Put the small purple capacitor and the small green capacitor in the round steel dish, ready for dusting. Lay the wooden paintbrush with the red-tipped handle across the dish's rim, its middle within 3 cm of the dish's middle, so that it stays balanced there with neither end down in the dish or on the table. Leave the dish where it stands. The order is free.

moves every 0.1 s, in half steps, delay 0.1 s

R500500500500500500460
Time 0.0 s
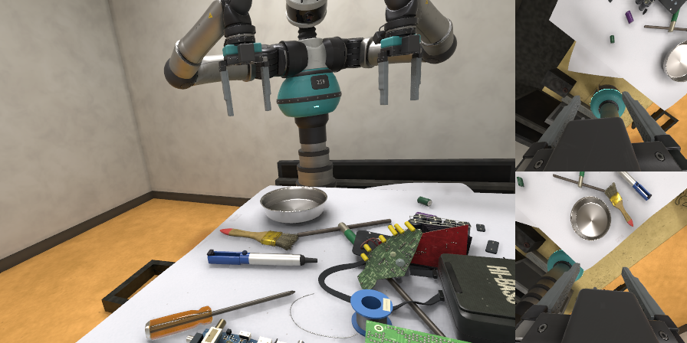C515 R490508425499600500405499468080e445477466 L583513435500600500404500471080e629481476

R516506496500500500460 L506500514e514492510
R540514489498500500460e517498477 L519500533e537482525
R566524484498498498465e529496467 L530500551e553472538
R581530478496498498500e541498457 L532500563e557468548
R589534475496498498500e551504450 L526498555e547472545
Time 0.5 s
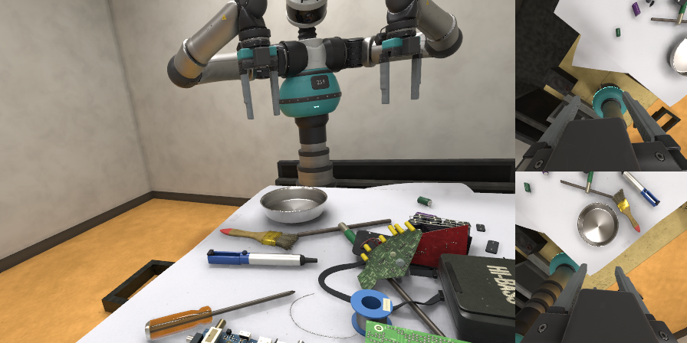C515 R503513422500600499405499468044e451477458 L588513445500600499404500471080e639476484

R593536475496498498500e559510450 L519500539e531482531
R591534475496498498500e561506454 L511500520e516490516
R591532475496500498500e561504458 L504500506
R591534475496500498500 L500502502
R591534475496498498500
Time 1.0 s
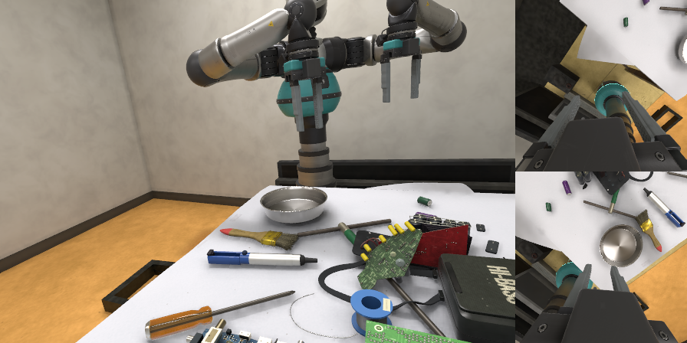C515 R526522415501600496406499467036e465478448 L591513450500600500404500471080e644473488

R593534475496498498500
R591534475494498498500
R591536473494498496500
R591536473
R591538473496498498500
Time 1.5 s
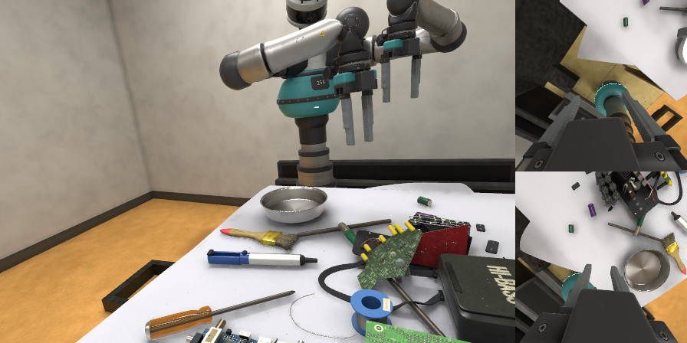C515 R554532407502600492406500465036e491484438 L591513450500600500404500471080e644474488

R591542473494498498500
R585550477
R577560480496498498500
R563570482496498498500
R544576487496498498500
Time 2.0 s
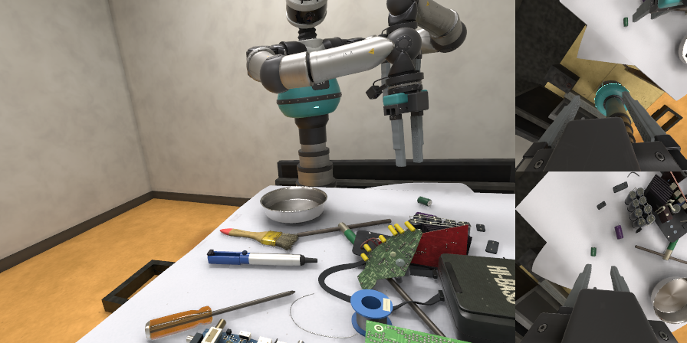C515 R576547401503599489407499464036e514489439 L591513450500600500404500471080e644474488

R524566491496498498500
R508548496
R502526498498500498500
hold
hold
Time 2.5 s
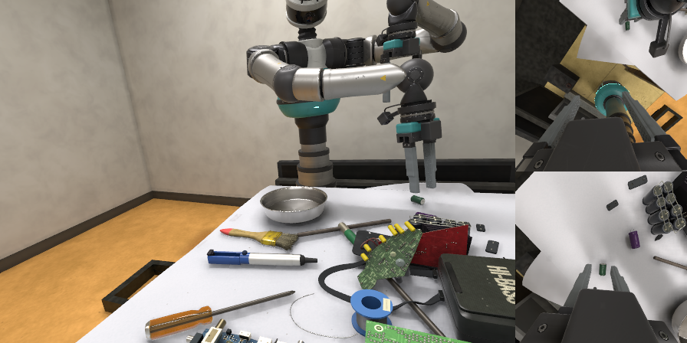C515 R579558400504599487407499463036e518494441 L591513450500600500404500471080e644474488

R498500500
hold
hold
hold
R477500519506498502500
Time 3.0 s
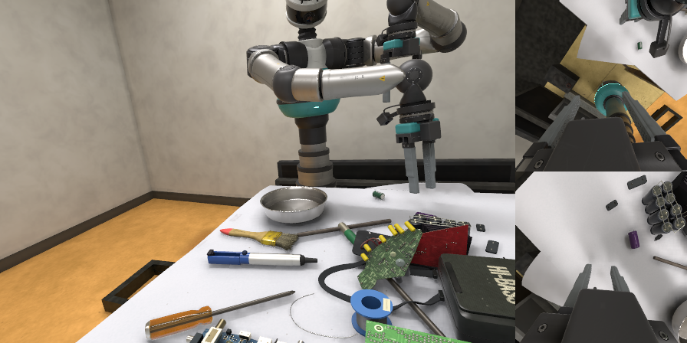C515 R579558400504599487407499463036e518494441 L591513450500600500404500471080e644474488

R451500537512496506500
R431502550516496508500
R430500556518494507500
R443500544512496504500
R465500527
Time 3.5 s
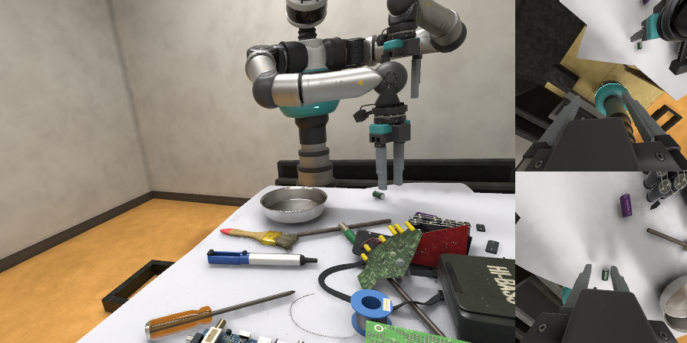C515 R563558412500600499409500459036e502497440 L591513450500600500404500471080e644474488

R484502512502500502500
R496502504502500502500
R500500500
hold
hold
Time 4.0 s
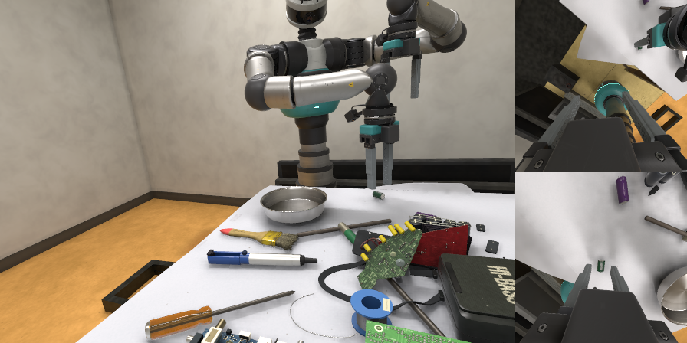C515 R561558414499600500409500459036e500497441 L591513450500600500404500471080e644474488

hold
R500520502500498500500
R498538504500496500500e500510504
R498536504
R498522502
R500512500
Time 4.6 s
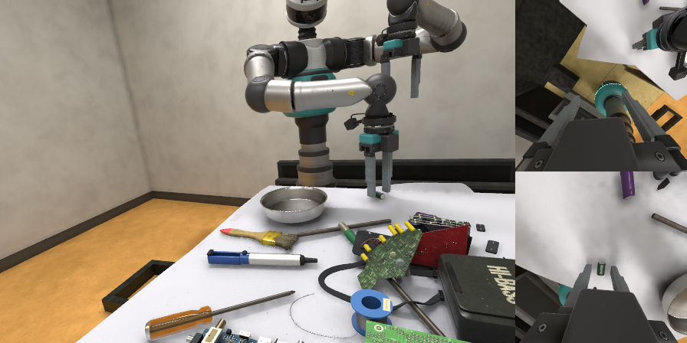C515 R561564414499600500409500458036e500499441 L591513450500600500404500471080e644474488

hold
hold
R500500502500500500464
hold
hold
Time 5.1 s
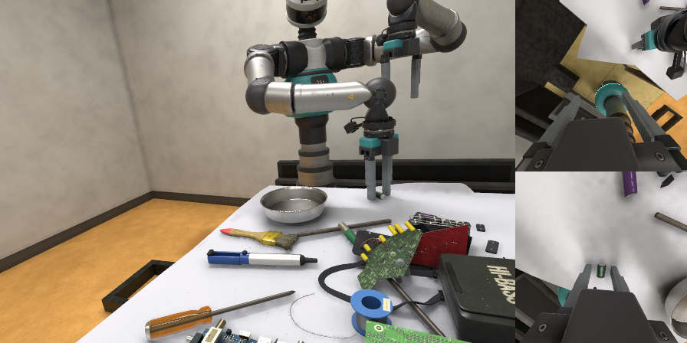C515 R561565415499600500409500458030e500500441 L591513450500600500404500471080e644474488

hold
hold
hold
hold
hold
R500472498
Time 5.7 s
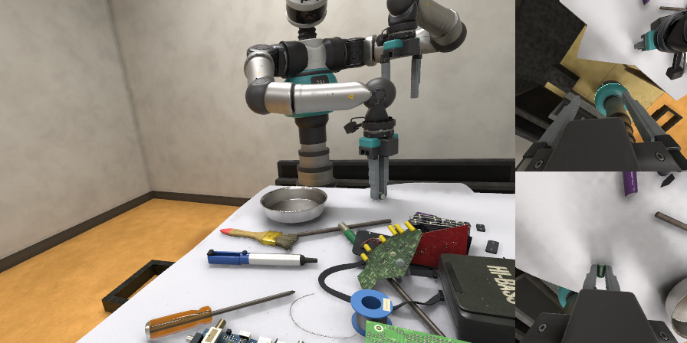C515 R561565415499600500409500458015e500500441 L591513450500600500404500471080e644474488

R498444498
R482424495
R460422491
R433446484
R413476479
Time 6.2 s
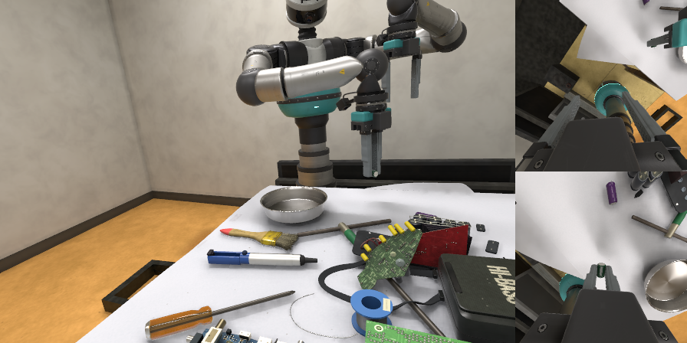C515 R555549413500600500409500458015e495493440 L591513450500600500404500471080e644474488

R403492475
R399498475e425484518
R399500477
R401504477
R409522477
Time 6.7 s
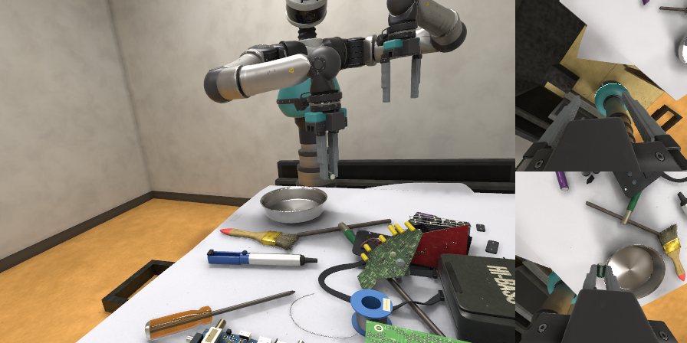C515 R528547407500600500409500458015e475490444 L591513450500600500404500471080e644474488

R419540478
R448554488
R476556495
R494542498
R500524500
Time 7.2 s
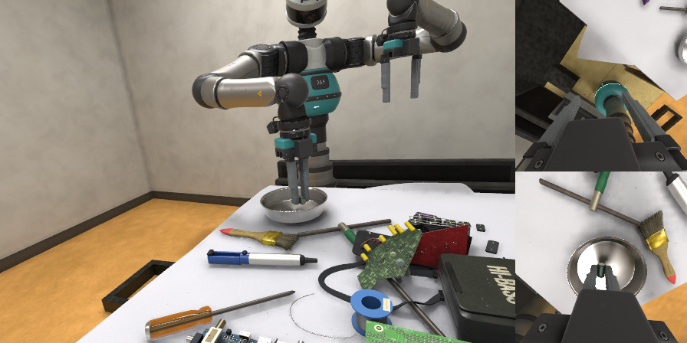C515 R513560403499600501409500458015e466493450 L591513450500600500404500471080e644474488

R500512500
hold
hold
hold
R502500500500500500514
R502500500500500500511
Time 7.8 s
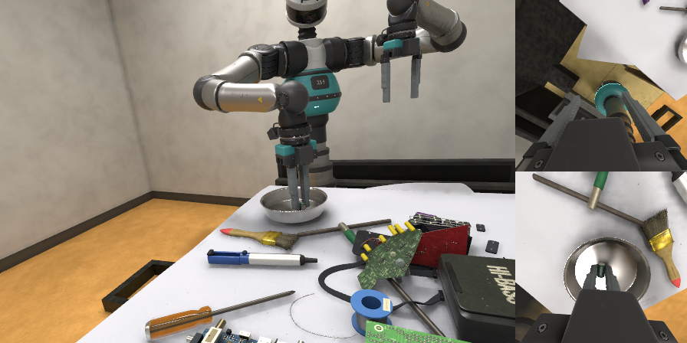C515 R513562403499600500409500458015e466494450 L591513450500600500404500471080e644474488

hold
hold
R500486500
R502462498
R520444493498498498500
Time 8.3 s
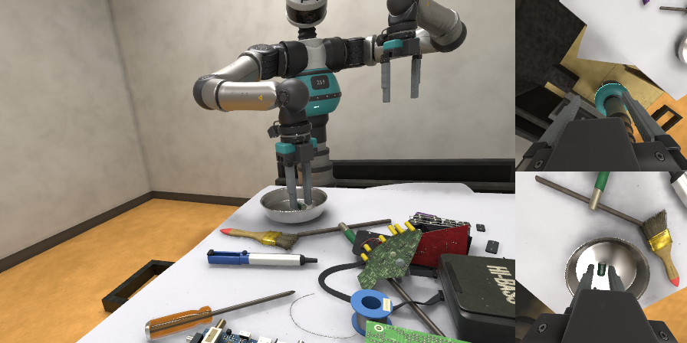C515 R513558403499600500409499458026e466492450 L591513450500600500404500471080e644474488

R546440485496492496500
R567454474494488494512
R581478466492488494500e557492470
R591496463492488494500
R595502465490486492500
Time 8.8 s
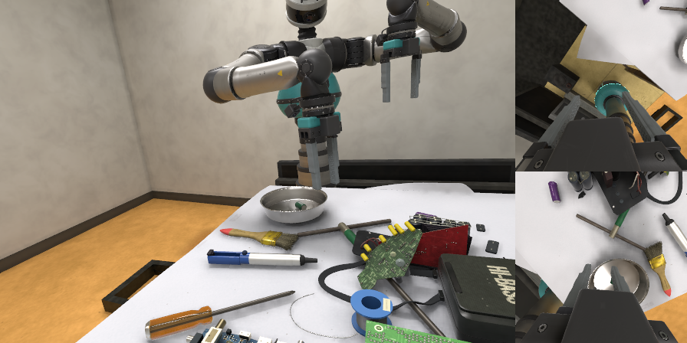C515 R529548396504600495413501450038e474490445 L591513450500600500404500471080e644473488

R595504465490486492500
R593504463490486494500
R593504463490486494500
R593506465488488492500
R585514467488488494500
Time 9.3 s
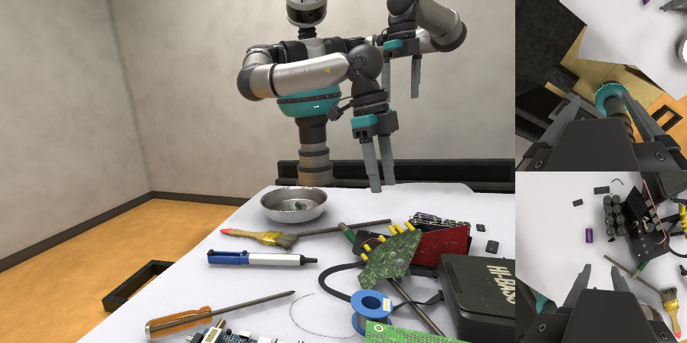C515 R555550386511599488421501439038e496491439 L591513450500600500404500471080e644473488

R571532474490488496500
R549538481492492496500
R522536489
R506524496
hold
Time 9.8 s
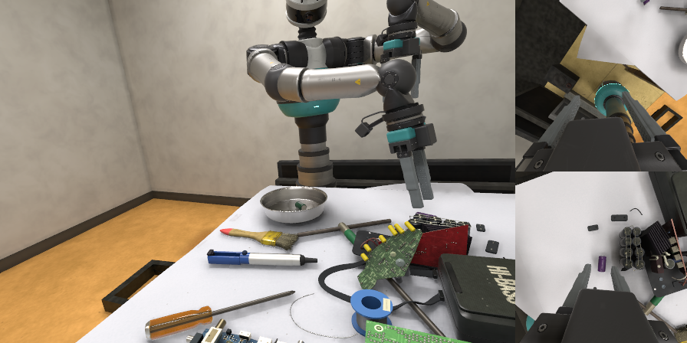C515 R569557381515597482425499434038e513493440 L591513450500600500404500471080e644473488

R500502500
hold
hold
R502520494
R504538490500498500500
R506536492
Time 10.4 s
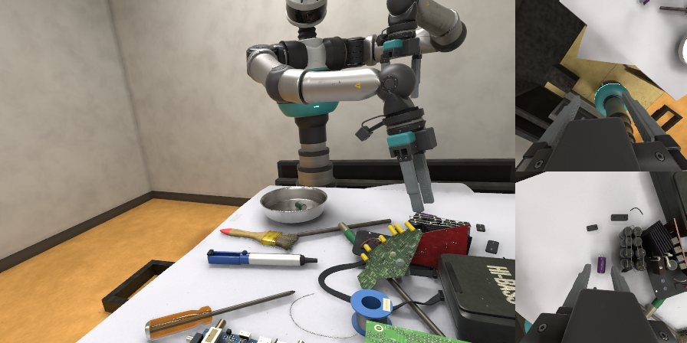C515 R569560380515597482425499434038e514494440 L591513450500600500404500471080e644473488

R504522494
hold
R500504498
hold
R500500500500500500462
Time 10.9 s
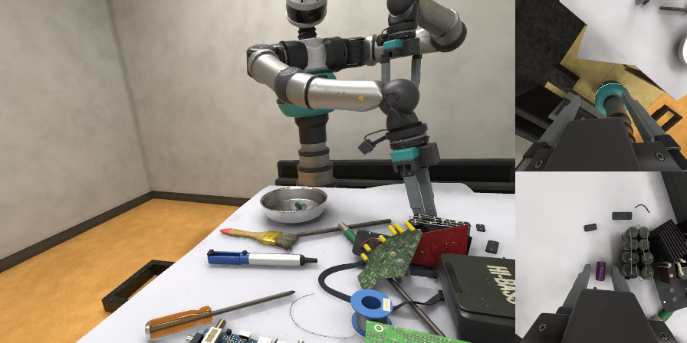C515 R570565379515597482426499433038e519496442 L591513450500600500404500471080e644473488

hold
hold
hold
hold
hold
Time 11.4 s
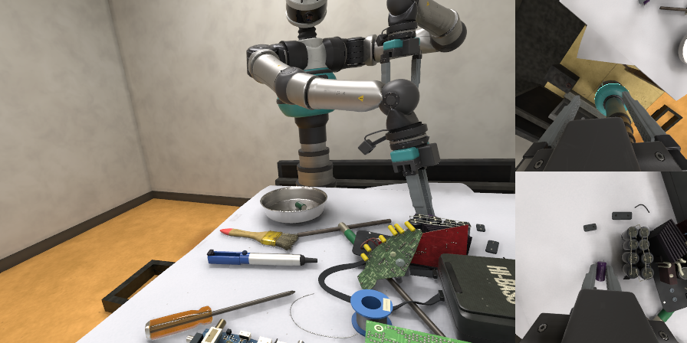C515 R570565379515597482426499433017e519496442 L591513450500600500404500471080e644473488

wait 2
R500472500
R498442502
R480424509500496500500e445468482
R460424515500494500500
R433448526502490500500
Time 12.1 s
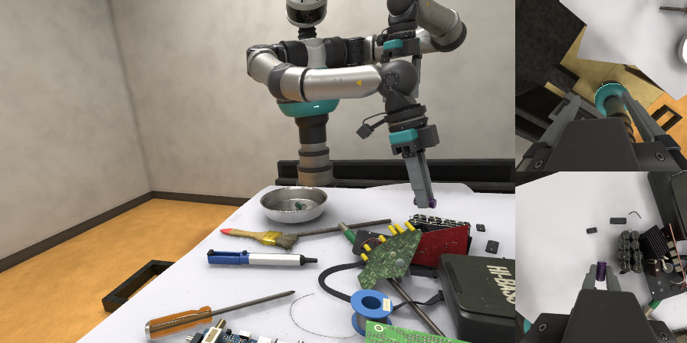C515 R567553380515597481427498432017e508490439 L591513450500600500404500471080e644473488

R413476537502488500500
R403494541502488500500
R403500541502488500500
R403502541502488500500
R405502541502488500500
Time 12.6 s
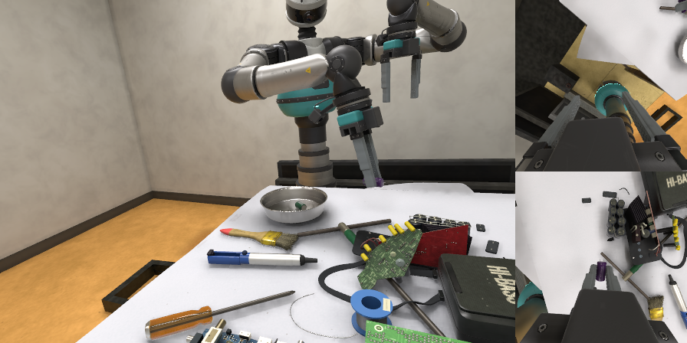C515 R543547390517597483435499424017e478491444 L591513450500600500404500471080e644473488

R405502541502488500500e409486541
R405502539502488500500
R405502539500488500500
R407506539500488500500
R415522537500486500500
